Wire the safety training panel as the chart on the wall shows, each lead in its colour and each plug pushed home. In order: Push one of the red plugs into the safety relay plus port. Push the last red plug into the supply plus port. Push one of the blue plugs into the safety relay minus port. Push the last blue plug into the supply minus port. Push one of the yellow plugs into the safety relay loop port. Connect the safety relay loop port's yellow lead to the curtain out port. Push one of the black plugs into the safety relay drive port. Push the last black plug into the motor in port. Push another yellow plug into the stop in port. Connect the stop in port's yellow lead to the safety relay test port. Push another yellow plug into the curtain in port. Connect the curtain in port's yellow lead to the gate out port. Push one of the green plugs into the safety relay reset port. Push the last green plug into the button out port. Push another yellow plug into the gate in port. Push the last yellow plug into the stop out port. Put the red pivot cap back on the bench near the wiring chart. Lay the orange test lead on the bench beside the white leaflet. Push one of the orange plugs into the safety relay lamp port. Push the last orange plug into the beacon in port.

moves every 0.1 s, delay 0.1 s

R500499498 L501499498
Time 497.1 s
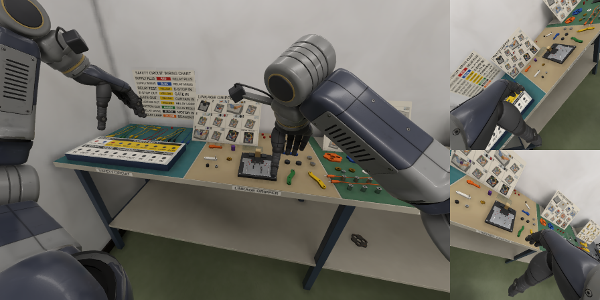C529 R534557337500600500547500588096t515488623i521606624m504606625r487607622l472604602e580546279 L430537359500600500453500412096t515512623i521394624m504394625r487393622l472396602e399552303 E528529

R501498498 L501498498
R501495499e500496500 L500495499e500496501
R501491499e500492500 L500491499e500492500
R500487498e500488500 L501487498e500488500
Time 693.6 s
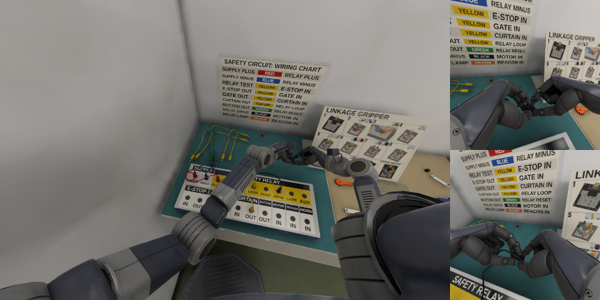C552 R576647351434574514520500598001t516535624i516558626m506545563r490543556l478541551e594619241 L570646352568572489485500401010t515465623i524438625m506443624r491460565l478461559e480615270 E489552

Lm500495500
Lt500501500m500499500
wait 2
L500498498
hold
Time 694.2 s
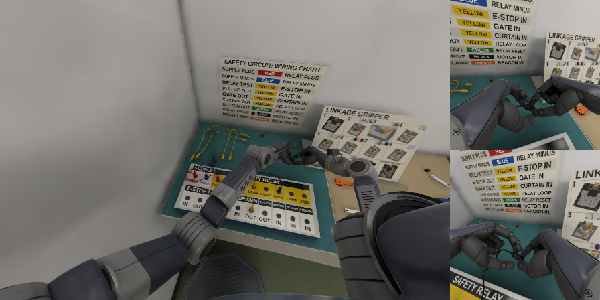C552 R576648351434574514520500598001t516535624i516558626m506545563r490543556l478541551e594619241 L570646352568572489485500401024t515473624i524434625m506433625r491459566l479461559e480615270 E489552

L500498498
Lt500496500i500505500m500504500
L500499499t500495500m500505500
Lt500495500i500506500m500505500
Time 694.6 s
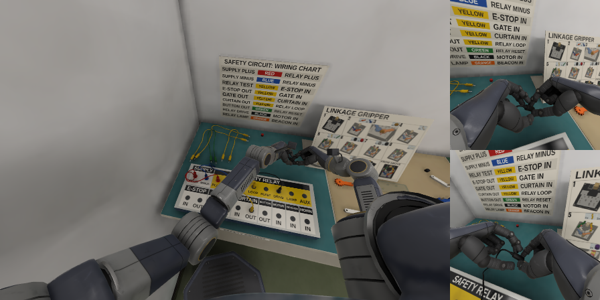C552 R576648351434574514520500598001t516535624i516558626m506545563r490543556l478541551e594619242 L570645351568572489485500401023t515472624i524435626m506434625r491459566l479461559e481615270 E489552

Lt500496500i500506500m500505500
Lt500496500i500506500m500505500
Lt500496500i499506500m500505500
Lt500496500i499501499m500505500
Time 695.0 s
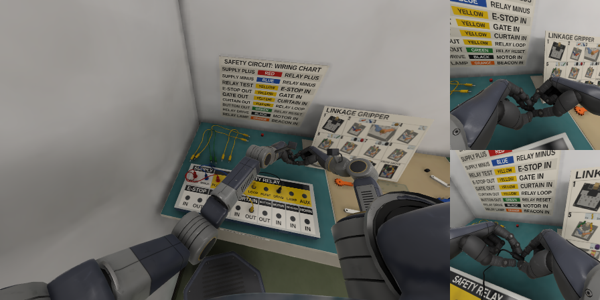C552 R576648351434574513520500598001t516535624i516558626m506545563r490543556l478541551e594619241 L570645352568572489485500401010t515466624i524442626m506441625r491459566l479461559e481614270 E489552

Lm500505500
Lt500499499i500504499m500501499
Lt501493498i499507499m500503498r500500499l500500499
Lt501487496i498510498m500505497r500500497l500500497
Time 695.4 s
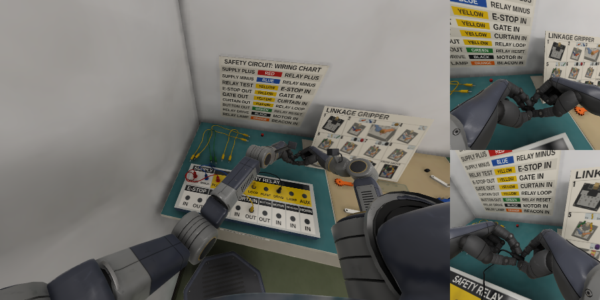C552 R576648351434574513520500598001t516535624i516558626m506545563r490543556l478541551e594619241 L570645352568572489485500401007t515465625i524442626m506444626r491459566l479461559e481614270 E489552

hold
Lm500506497r499500497l501500497
Lt501487496i498509497r499500497l501500498
R499499499 Ll500500498
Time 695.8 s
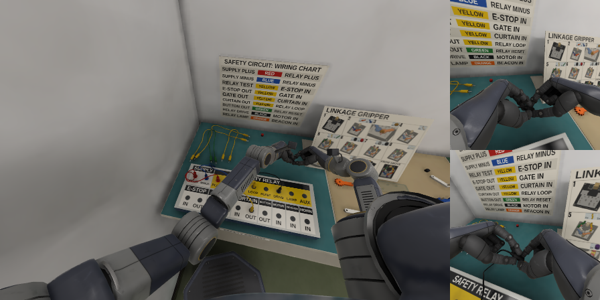C552 R576648351434574513520500598001t516535624i516558626m506545563r490543556l478541551e594619241 L570645352568572489485500401004t515464624i524444626m507445625r490460562l479461556e481614270 E489552

Lm499506497r500500497l500500498
Lt501486495i498510496m499507497l500500498
Lr500499497l500499498
Ll500499498
Lt502485495r500499498
Lr500499498l500499499
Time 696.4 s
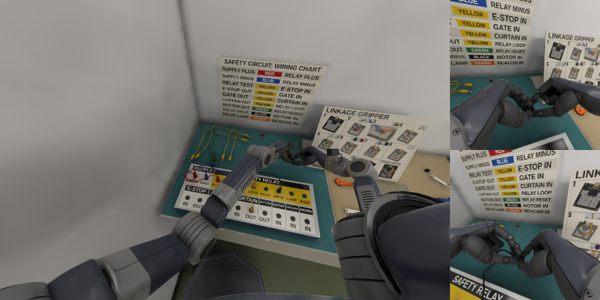C552 R576648351434574514520500598001t516535624i516558626m506545563r490543556l478541551e594619241 L570645352568572489485500401004t515463624i524444626m506445625r490459557l478459552e481614270 E489552

Rt501508498i501493498 Ll500499499
Rt500503499i500498499 Lt502484494i498510496r500499499
Rt500499500i500501500 Lm500507496r500498499
Rt500498500i500502500 Li497511496
Rt500497500i500503500 Lt502484494
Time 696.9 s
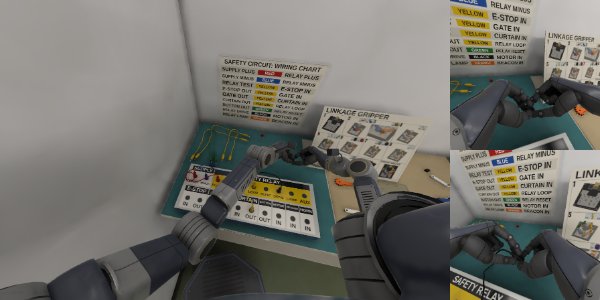C552 R576648351434574514520500598004t516533625i516559626m506545563r490543556l478541551e594619241 L570645352568572489485500401003t515463624i525445626m506446625r490457556l478458551e481614270 E489552

Rt500496500i499504500 Lt502483494m499507497
Rt500494500i499507500m500499505r500498504l500500503
Rm500499504l500499503
Rt500499500m500499507r500498507l501498506
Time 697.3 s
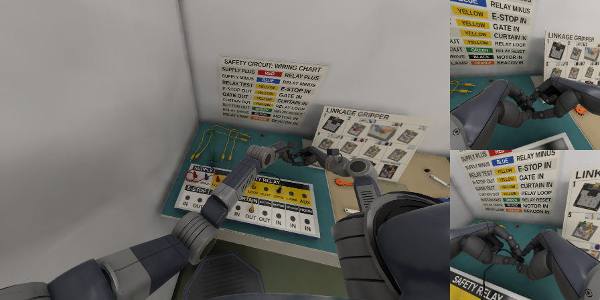C552 R576648351434574514520500598011t515528625i515564626m507544565r490542558l478541552e594619242 L570645351568572489485500401003t515463624i524444626m506446625r490457556l478458551e481614270 E489552

Rm500500504r500500504l500499503
R500499498m500501504r500500502
R502496498i500499500m500500502r500500502l500500502
R505493498m500500502 L498498498501501500500
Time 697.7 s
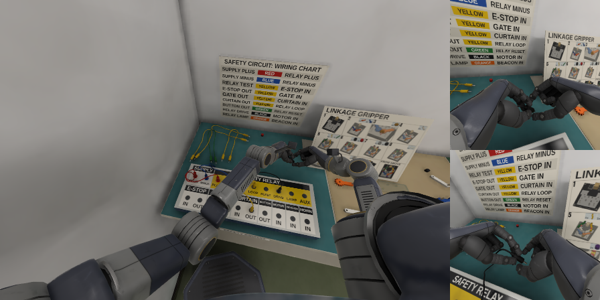C552 R576648351434574514520500598013t515528625i515567626m507544570r490541562l478540556e594619241 L570645352568572489485500401003t515463624i524444626m506446625r490457556l478458551e481614270 E489552

R508488497i500499499m500500502r500500502 L496495495503504503500
R514485496500500499500r500500502l501500502 L493492492505508506500
R523486494499500495500m499500502 L492491486507511508500
R531489492498500492500r500499501 L491491480508512509500
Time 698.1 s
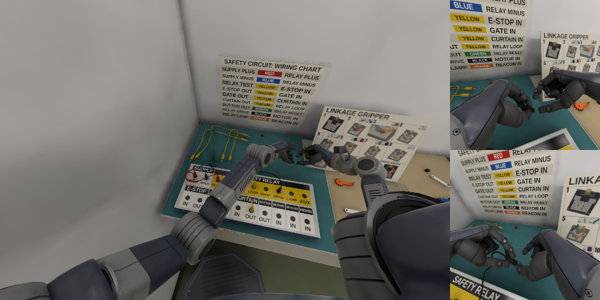C552 R581643350434574514520500598012t515528625i515566625m507544573r490541565l478540558e597616241 L568644350564576488478503402003t515463624i524444626m506446625r490457556l478458551e479615270 E489552

R539489491499500493500 L492492475508513510500
R545489489499500494500 L492494472508513510500
R548489489499500495500 L491495469508513510500
R547488489499500495500 L491496466508513510500
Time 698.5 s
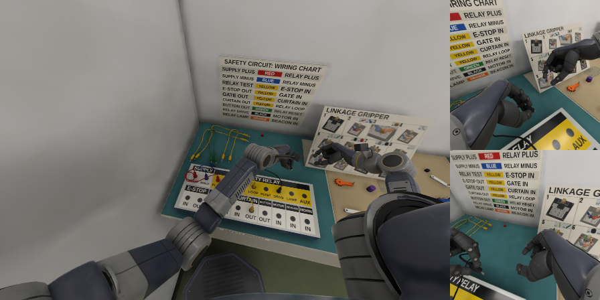C552 R598639347442581512520500598012t515528625i515566625m506544574r490540566l479540559e604610240 L564641340549586488459510409003t514463624i524444626m506446625r490457556l478458551e475619267 E489552

R546488489499500495500 L491496465508513510500
R547488490499500495500e510489509 L491497465508513510500
R546489490499500495500e507492512 L491498465508513510500
R543490490499500495500e509488510 L492499466508513510500
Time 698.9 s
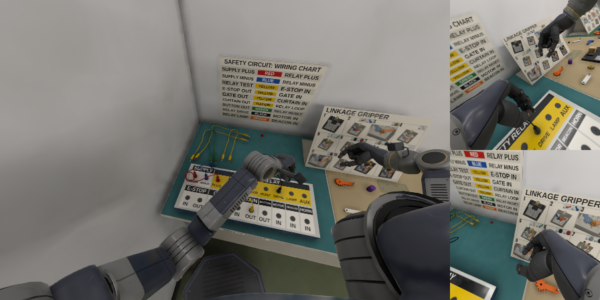C552 R623633342449585510520500598012t515528625i515566625m506544574r490540566l479540559e610602244 L559640323531595492438514423003t514463624i524444626m506446625r490457556l478458551e470625261 E489552

R537493491499500493500e509488508 L492500468508513510500
R529495493499500491500e505495508 L492500469508513510500
R516497495499500494500e501499506 L493501472508513510500
L494503474508513510500
